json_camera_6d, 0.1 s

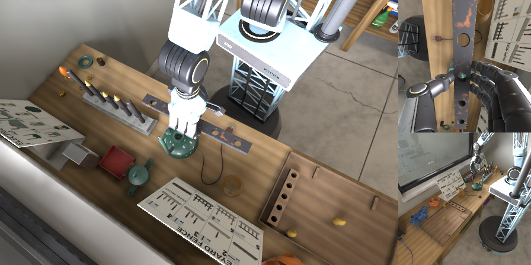R -20 -35 710, 4 41 91, -50 80 -34, 32, tips 0 -34 175, 30 21 178, 0 21 178, -30 22 178. Base. Camera 974, -6 -36 -93
{"arm": {"position": [-0.020, -0.035, 0.710], "rotation": [0.867, 0.440, -0.233, -0.496, 0.800, -0.336], "gripper": 0.032, "thumb": [0.000, -0.034, 0.175], "index": [0.030, 0.021, 0.178], "middle": [0.000, 0.021, 0.178], "ring": [-0.030, 0.022, 0.178]}, "base": [0.000, 0.000, 0.000]}

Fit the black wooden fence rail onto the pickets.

{"arm": {"position": [-0.061, -0.052, 0.719], "rotation": [0.867, 0.444, -0.227, -0.498, 0.799, -0.337], "gripper": 0.017, "thumb": [0.000, -0.011, 0.168], "index": [0.030, 0.010, 0.175], "middle": [0.000, 0.010, 0.174], "ring": [-0.030, 0.011, 0.174]}, "base": [0.000, 0.000, 0.000]}
